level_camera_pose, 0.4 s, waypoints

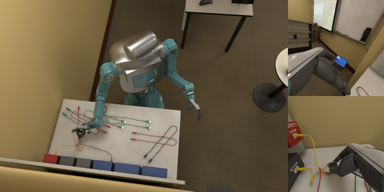R -580 1687 362, -34 72 -60, -87 -1 49, 3, tips 16 34 124, 16 59 126, 6 44 65. L 279 1589 476, -37 58 -73, -89 0 45, 96, tips 15 12 123, 21 -106 124, 4 -106 125. Base. Camera 1781, -4 92 38, 100 4 0
R355922341466572440413499549003t500500500i500500500m500500500 L570897369463558427411500545096t500500500i500500500m500500500 B500500500

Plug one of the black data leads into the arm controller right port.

R366931319485573433402500522000t505531485i506470485m500501498
